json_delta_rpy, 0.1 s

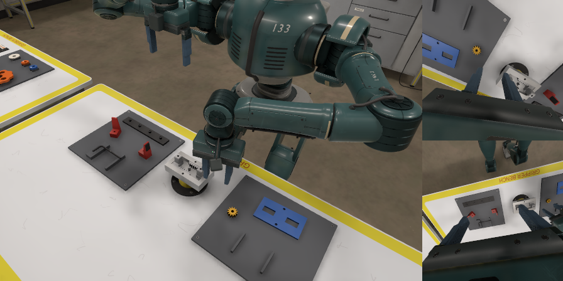R 313 -162 1109, 0 0 -100, 0 100 0, 110. L 444 99 916, 0 0 -100, 30 -96 0, 44. Base. Camera 825 345 1459, -60 -42 -68, -59 80 3

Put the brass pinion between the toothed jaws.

{"left": {"position": {"x": 1.3, "y": 13.2, "z": -6.3}, "rotation": {"roll": -0.3, "pitch": -0.1, "yaw": 1.5}}}
